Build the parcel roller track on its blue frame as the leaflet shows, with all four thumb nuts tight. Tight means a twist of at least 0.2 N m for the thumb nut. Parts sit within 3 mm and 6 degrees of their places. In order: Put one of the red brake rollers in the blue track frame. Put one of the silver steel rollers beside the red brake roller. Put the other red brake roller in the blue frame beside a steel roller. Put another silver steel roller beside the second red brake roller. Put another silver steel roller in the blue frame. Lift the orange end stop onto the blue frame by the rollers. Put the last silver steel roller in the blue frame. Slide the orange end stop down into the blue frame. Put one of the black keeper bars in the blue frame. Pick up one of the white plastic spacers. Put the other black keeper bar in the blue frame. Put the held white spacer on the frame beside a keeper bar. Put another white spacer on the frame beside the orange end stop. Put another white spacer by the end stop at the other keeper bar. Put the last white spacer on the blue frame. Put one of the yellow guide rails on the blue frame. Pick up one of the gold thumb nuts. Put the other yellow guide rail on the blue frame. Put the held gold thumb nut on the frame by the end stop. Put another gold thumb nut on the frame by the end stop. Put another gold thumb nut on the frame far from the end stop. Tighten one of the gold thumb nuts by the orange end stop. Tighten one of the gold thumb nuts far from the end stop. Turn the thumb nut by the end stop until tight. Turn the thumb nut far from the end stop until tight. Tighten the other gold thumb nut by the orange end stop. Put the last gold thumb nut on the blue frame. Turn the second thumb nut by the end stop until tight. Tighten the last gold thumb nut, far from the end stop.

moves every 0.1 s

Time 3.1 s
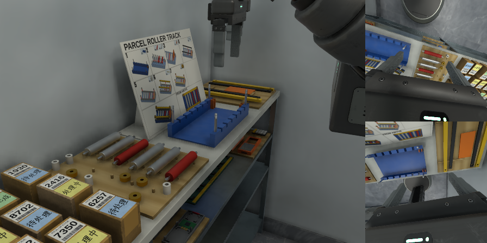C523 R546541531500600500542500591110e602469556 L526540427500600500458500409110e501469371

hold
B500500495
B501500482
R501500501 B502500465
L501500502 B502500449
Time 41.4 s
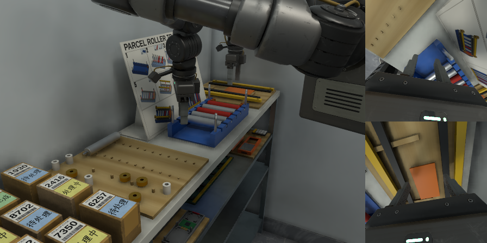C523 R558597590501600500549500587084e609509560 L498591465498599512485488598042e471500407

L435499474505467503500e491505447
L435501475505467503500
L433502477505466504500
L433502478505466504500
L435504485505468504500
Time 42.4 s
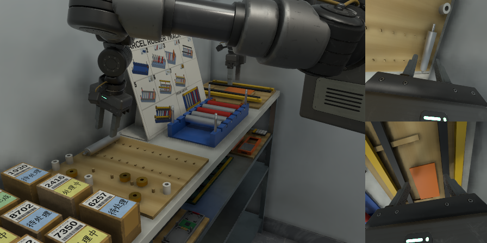C523 R558597590500600500549500587084e609509560 L446595452476596513416473548042e468507386

hold
hold
hold
hold
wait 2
R497508497 L497508501
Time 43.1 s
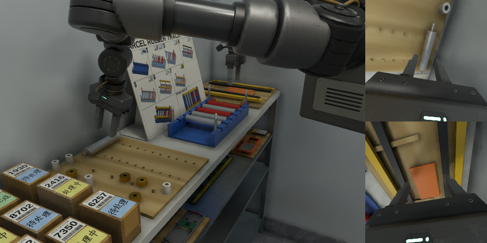C523 R558597590500600500549500587084e609509560 L446594452476596513416472547042e468507386

R495517496501500501500 L494517502
R496524497 L493523503
R498523500 L493523503
R500516501 L496516502
R501509500500500500477 L498509500501500500472
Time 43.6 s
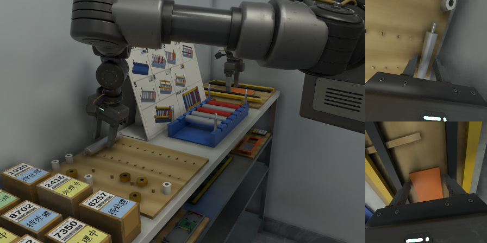C523 R557606589500600500549500587084e608515560 L443603453476596513416473547042e467512389

R501503499
R501501499
hold
hold
hold
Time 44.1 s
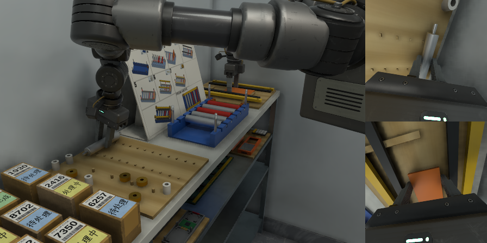C523 R557607589500600500549500587071e608515560 L443604453476596514416472547024e467513388

R500499500 L500498500
R500492501 L500490500
R499484501500498501500 L502478499500502500500
R497478496501492503500 L510462495499510499500e504476487
R494478491503485505500 L521451489498518497500
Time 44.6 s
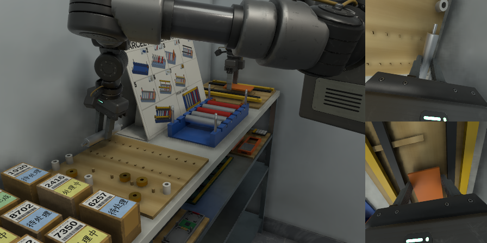C523 R556601589497600501543500590071e610512560 L445595452478596515420473554024e467509386

R494483487504480506500e518480506 L536448486497524497500
R493487487504477507500e519481506 L549453487496526496500
R492490486504477507500 L560468495495529497500
R491492485503477508500 L566481504494532497500
R488492483503477508500 L571492512494532497500
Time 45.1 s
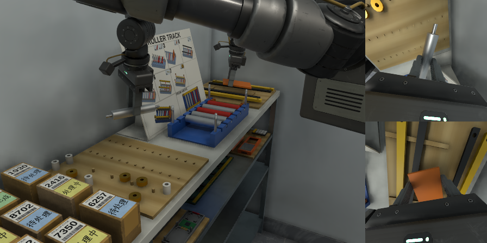C523 R552596582484599505507496600071e618504563 L470578450490598516452481586024e470497379

R487492482504476508500 L573498515495530497500
R488491480504476508500 L575500518495529497500e504486543
R491491479504476507500 L575500520495528497500e508483553
R492490480504477507500 L572499525495528498500e513483563
R492490481504477507500 L569500529495529499500e518486569
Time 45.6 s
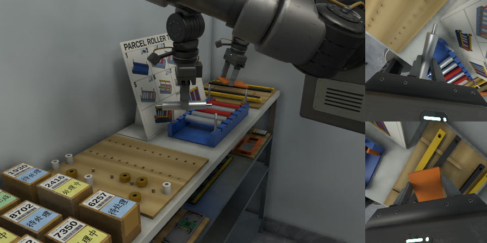C523 R547591572471596503469488594071e624501565 L505577460499599510497490599024e473490401

R490489482504477508500 L558506532494530500500e520494570
R489489480504477508500 L542514532494531500500e521503564
R488488479504477508500 L512524529495530500500e513514545
R488488478504476507500 L486532524496528501500
R490487478504476507500 L479532515498519501500
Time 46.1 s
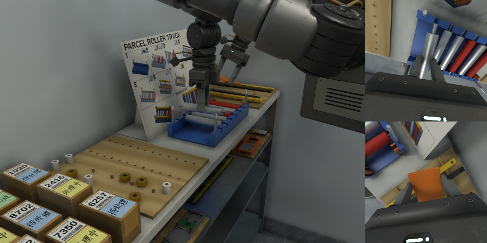C523 R542586562459591495437476574071e628498565 L515587473501600501544499590024e480492427

R492487477504476507500e506493500 L486528507499511501500
R495487478504477508500e507493500 L496515502
R497488478504477508500
R498489478504476508500 L501500500
R498490477504476508500
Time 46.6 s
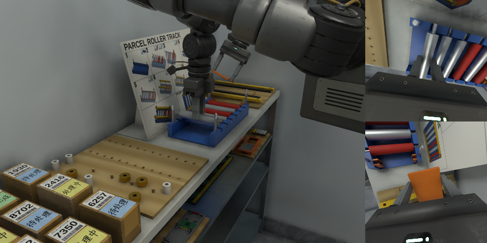C523 R539581552452586483418462542071e631496565 L513593475500600500549500587024e480498430

R499491475504476507500
R500492474504477507500
R501492470504477507500
R502493467504477508500e499495498 L500499499
R503494468504478507500
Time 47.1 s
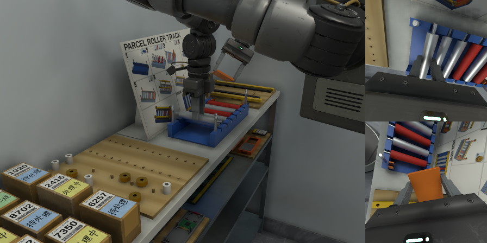C523 R540577538451582470414450505071e632495565 L513593474500600500549500587024e480498430

R504496474504479507500
R504497479504479507500
R504497482503478507500
R504498481504477507500
R504498480504476508500
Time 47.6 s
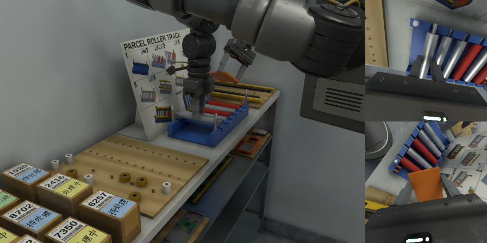C523 R541576528455578458425441471071e631494565 L512593474500600500549500587024e480498430

R503498478504476508500
R503498478504476507500
R502498477504476507500e486494494
R502499477504477507500e486493493
R503499478504478507500
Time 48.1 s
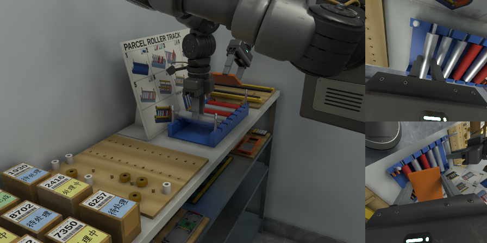C523 R542575517464577447450436442071e626493563 L512593474500600500549500587024e480498430

R504499481503481506500
R503499488502488504500
hold
hold
hold
L501507499
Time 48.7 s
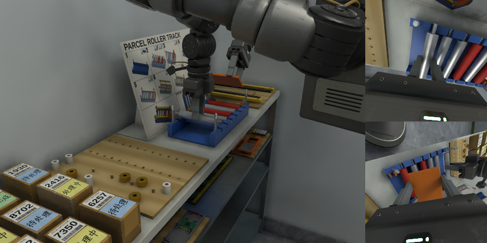C523 R543575513468576444462436434071e623492562 L512593474500600500549500587024e480498430

L501514499
L501519499
L500516500
L500511499
L500506500500500500515
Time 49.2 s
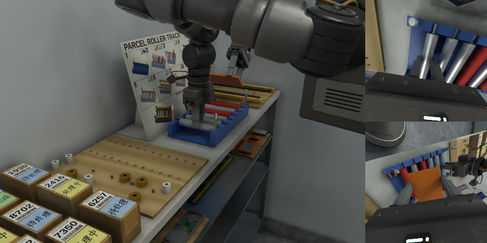C523 R543575513468576444462436434071e623492562 L512600474500600500549500587024e479503431

L501502500500500500508
L501502500
R500500500
L500499500
L501490500
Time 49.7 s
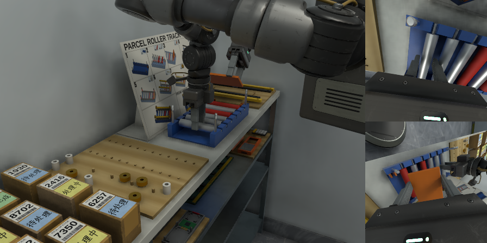C523 R543575513468576444462436434071e623492562 L513601474500600500549500587032e479504431

L502481502501500499496
L507475511508500496500
L513473521515500492500e491491477
L517475526519500489500e489498474
L518475529520500488500
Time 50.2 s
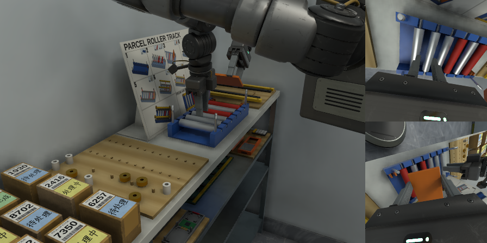C523 R543575513468576444462436434071e623492562 L517590481509598516548482586028e477499424

L519474533520500488500
L520471536520500488500
L520470535520500488500
L520470534520499489500
L520471531520499488500
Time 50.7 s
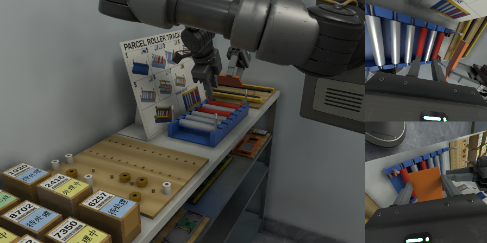C523 R543575513468576444462436434071e623492562 L526576497527585546541447574028e472504416

L519472530520500488500e493520489
L514476525518500489500e494518489
L510481520514500492500
L506489512509499495500
L503495505
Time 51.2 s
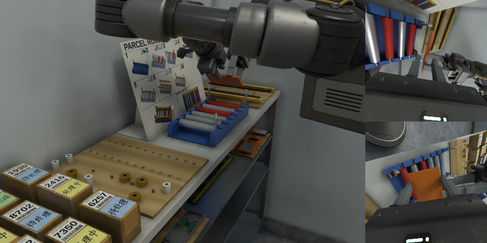C523 R543575513468576444462436434071e623492562 L533566508538565566531424557028e470512413

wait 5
L500500499
hold
hold
hold
L502507505500501500500
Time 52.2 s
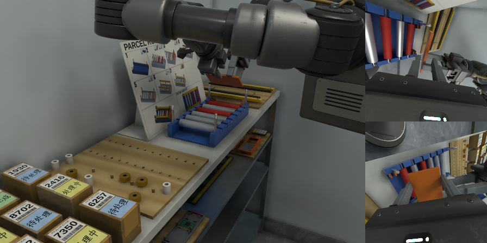C523 R543575513468576444462436434071e623492562 L533566508538564567530423557028e470512412

L504513511500502500500
L506516514
L507513513
L506508509
L503503504500500501472
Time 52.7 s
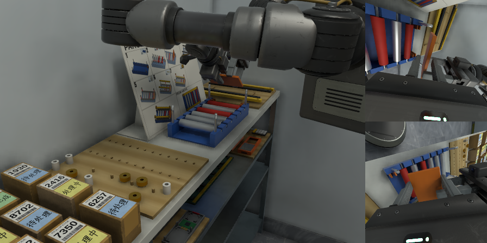C523 R543575513468576444462436434071e623492562 L535572514539564566531423556028e471517418

L501500501
hold
hold
R500499500500500500517
hold
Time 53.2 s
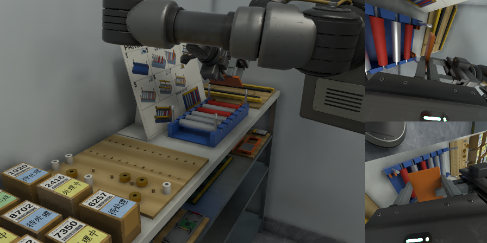C523 R543575513469577444462436434076e623492562 L536572514539565566532424556007e472516419

hold
hold
R501500501
R502496504
R503492508
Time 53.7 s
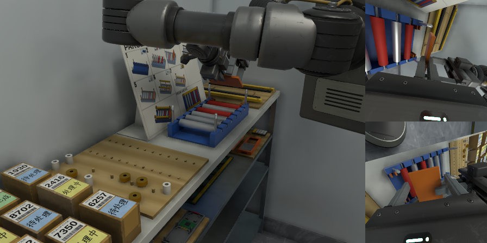C523 R544574514469576444462436434088e624492562 L535572514538565566532424556007e472516419

R504489509
R506489510501500500460 L500500500499500500500
R506495514502500499460 L501503502493500504500
R506503523504500498460e505501502 L501506503486500508500
R509511539508500495500e503505503 L502507503480500512500
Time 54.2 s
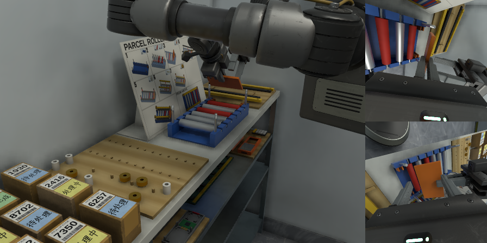C523 R546572521470579447461439431066e628489562 L536573515534574558536433564007e474512424

R515516553512500493460e503503502 L501506503479499513500
R518520562514500492472e502503502 L501505503478499513500
R520522565515500492500e498507502 L501505502479500513500
R519524566514500492500e497513504 L503505505480500512500
R519525566513500492500e494514503 L506507510482500511500
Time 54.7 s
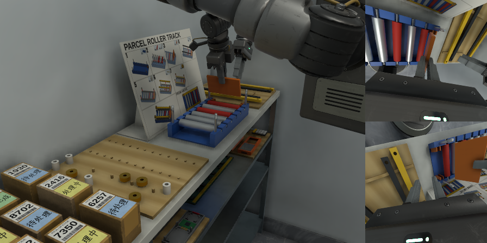C523 R555582551480592465454460420030e628493564 L536576516516595528547468582007e490496445

R519524567513500493500e491515502 L511509517484500509500
R519521569513500493500e489516501 L513512522486500508500
R519520569514500492500e485519500 L513512520491500506500
R518520568515500492500e480519498 L510511515
R516520565516500491500e476521496 L505507508
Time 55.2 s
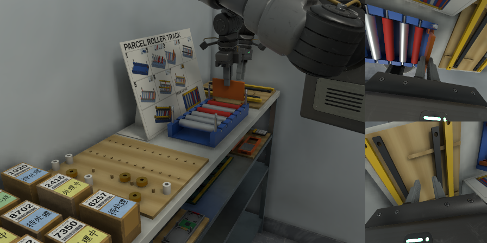C523 R564592584492599486451484414030e623501564 L542582525507599512549487586007e511495463

R513517559515500492500e472523494
R509513546511500493500e476522494
R506509532508500496500e483516495
R503505517
hold
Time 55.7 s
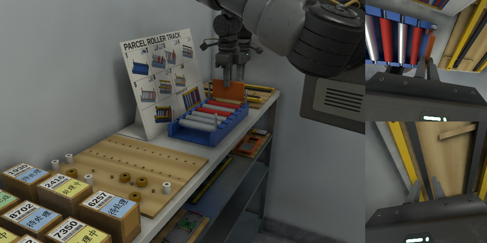C523 R567597601500600499450499413030e613510562 L542582526507599512549486586007e511495464

hold
hold
hold
hold
L499503501
L499507502
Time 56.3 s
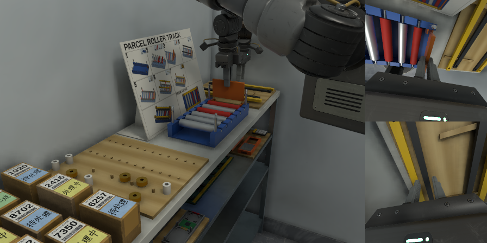C523 R567597601500600500450500413030e613510562 L542582526507599512549486586007e511495464

L499509502
L500508501500499501500
R500500500 L499504499
L499502498
L498503498499500501500
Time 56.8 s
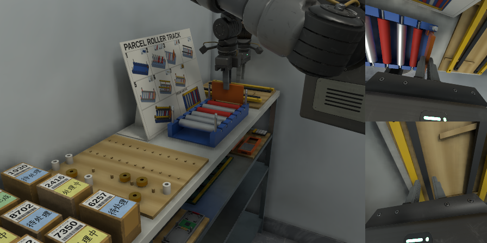C523 R567597601500600500450500413030e613510562 L542585526507599512548486587007e511497464

L498503498498501501500
L499504500495501503500
L500502502492500505500
L502503504491500506500
L502503504492500505500
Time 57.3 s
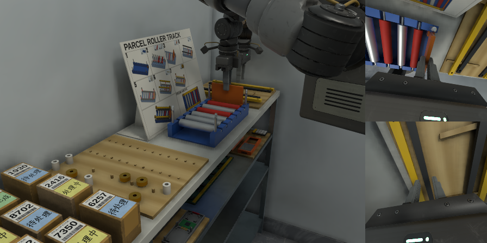C523 R567597601500600500450500413030e613510562 L542586527502600504549496587007e519498469

L502502503
hold
hold
hold
hold
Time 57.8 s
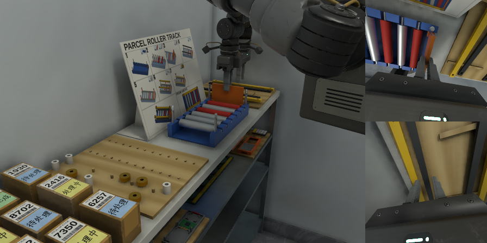C523 R567597601500600500450500413030e613510562 L542587528500600500549500587007e524498471

hold
R498509500500499499500 L500507500
R496518500 L500513499
R496524500 L500516499
R497523502 L499514499
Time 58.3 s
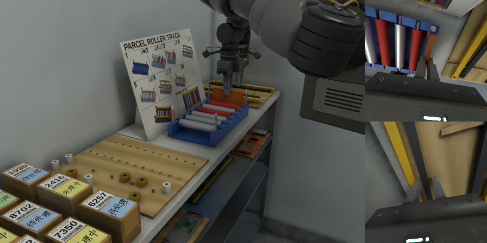C523 R566604601501600499451500413030e610514561 L542592528500600500549500587007e523501472

R500515501 L500510500
R501507500501500500478e500509500 L501505499500500501517
Re502505503 L501501499
L500500499
hold
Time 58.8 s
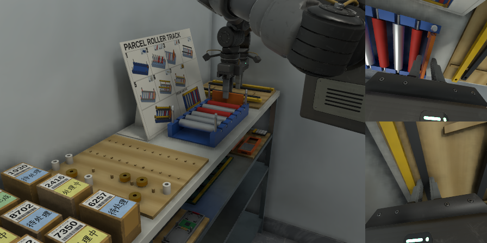C523 R566607602501600500451501413018e610518561 L542594527499600500549500587024e523503472

hold
hold
R500498499 L500498500
R499491498500501500500 L500492499
R496483494500504500500 L499483498
R487480480500513500500 L493473490501500499500
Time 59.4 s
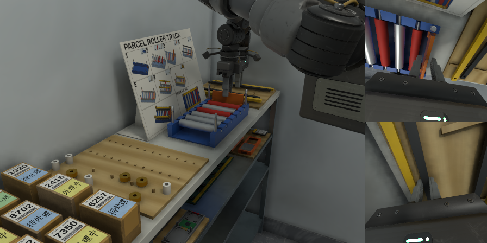C523 R566604601501600500449501414017e610516561 L542591527499600500549500587024e523501472

R477479463500524500500 L487466481
R470477452500532500500e496482496 L478465468502500499500e463470469
R467473448500536500500e491476492 L472469459502500498500e456472461
R469471446499537500500e488472488 L468473452502500498500e450476453
R470471446499537500500e485472485 L466478449502500498500e452482449
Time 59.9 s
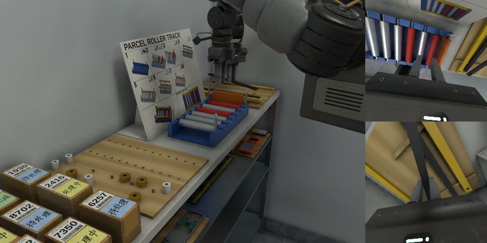C523 R553593580500600500414501449017e608507559 L532576512501600503549496587024e506488456

R470470447499537500500e482471482 L465485446502500498500e453487445
R470470448500537500500e479473478 L465494445502500498500
R469471447500537500500e477474475 L465502447
R468475445500535500500e473476470 L467507449501500499500
R467480443499530500500e471482468 L470508452501500498500
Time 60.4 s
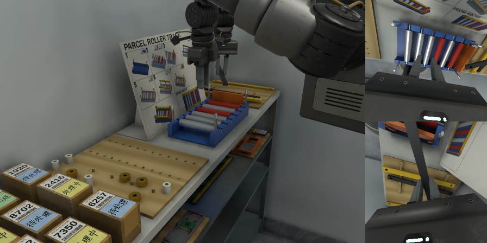C523 R538579554500600500400500507017e598494547 L515573487504600507549492587024e485485430

R467485442499525500500e471486466 L474506456502500498500
R468491441500521500500e470494466 L480505467
R468496439500520500500e470498464 L486504478
R468501440500517500500e468500459 L493503490
R467503443500514500500e468503455
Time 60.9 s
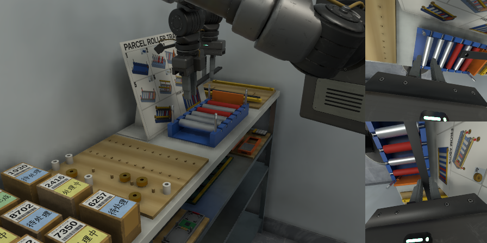C523 R522575525500600500410500543017e582491530 L506576472505599509549489587024e477488414

R468506446500508500500e469508454 L500500500500500500500
R470509452
R479513468
R488515484
R496510496
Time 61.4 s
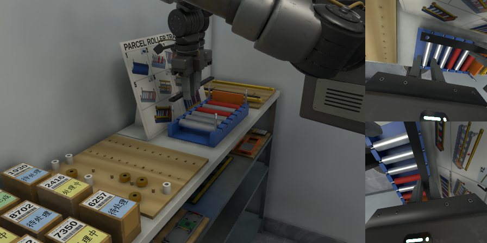C523 R510580506501600500413500549017e571496512 L506576472506599509549489587024e477488413

hold
hold
R500500500
R500500500
R500502500
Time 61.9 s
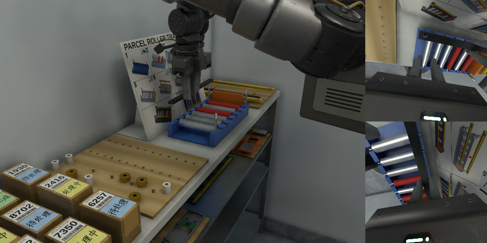C523 R510581505500600500413500549017e570497512 L506576472505599509549489587024e477488413

R500504500500501501500 L500500500
R499505500
R499504500
R499504501
R500504501
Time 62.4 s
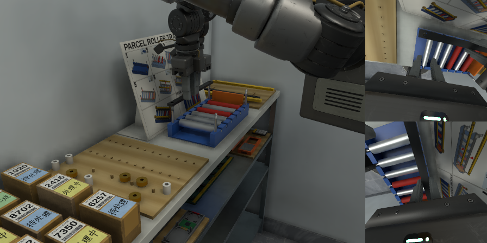C523 R509583506499600500413500550017e570498513 L506576472505599509549489587024e477488413

R501506501
R501509500500500500500
R501509500
R500505499
hold
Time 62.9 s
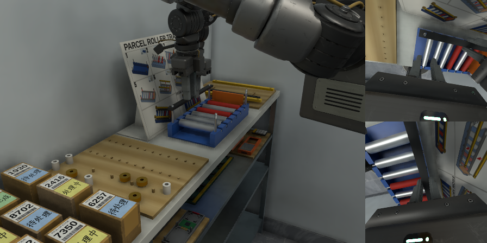C523 R509587506499600500413500550017e570501513 L506576472506599509549489587024e477488413

hold
hold
R501501499
R501502497500500499500
R501504498
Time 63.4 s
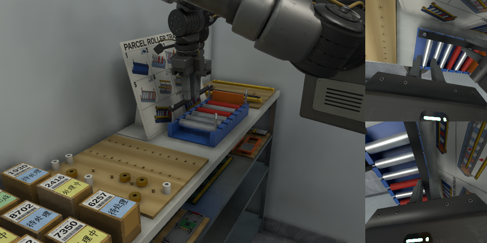C523 R510587505500600500413500549017e570501513 L506576473505599509549489587024e477488413

R501505499
R500505502
R499506505
R498509504
R498511501
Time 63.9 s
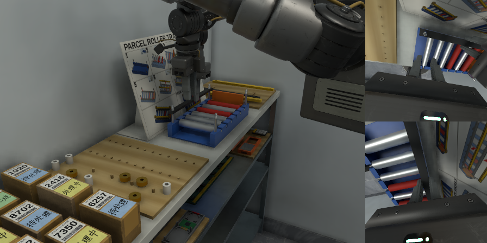C523 R509590506501600499413501549017e569503513 L506576472505599509549489587024e477488413

R499506500
hold
R499500500
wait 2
R499506500 L498502492500500500506
R499513499 L497505482
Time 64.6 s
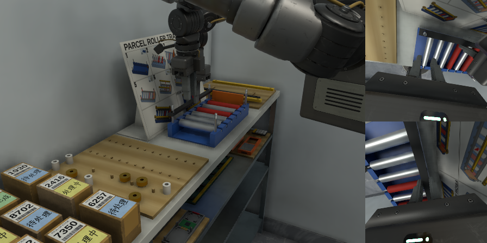C523 R509592506500600499413501549017e569504513 L506576472505599509549489587024e476488413

R499517500 L494509466
R499514500 L491512454
R499508501 L488514443501500499500
R499504500500500501514 L485514438
R499501501500500501511 L482514437
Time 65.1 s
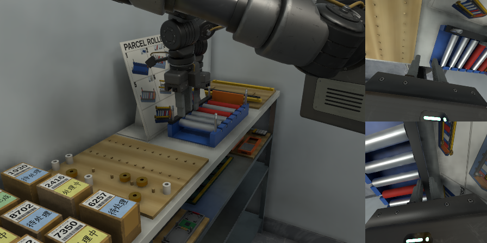C523 R509598506500600500413501549017e568508513 L501581449506599510549488586030e471495390

L481514437e499519427
L482514440500500500500e505521428
R500498500 L485514441e510525429
R500490499 L487514439500500500500e516530427
R501482500500499500500 L488514440e522533429
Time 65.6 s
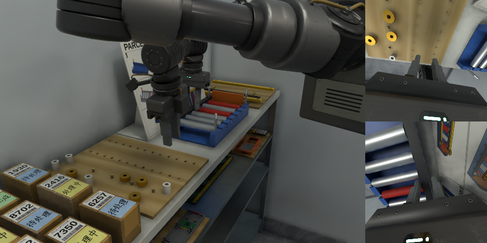C523 R509597506500600500413500549028e568508513 L493588420506599511549487586030e474507355

R506474509500491500500 L490515440501500499500e530536429
R514471521500482499505 L494514445e532538438
R523472538500474500500 L498511458
R528479544500471500500 L500506475
R521487534500479500497
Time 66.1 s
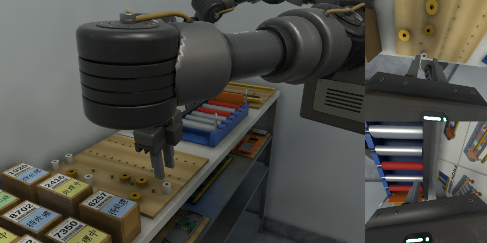C523 R516584517500600500402500521033e576496523 L491594397508599513549485586030e487522329

L499500499
L499501500
hold
R500500499500500500500
hold
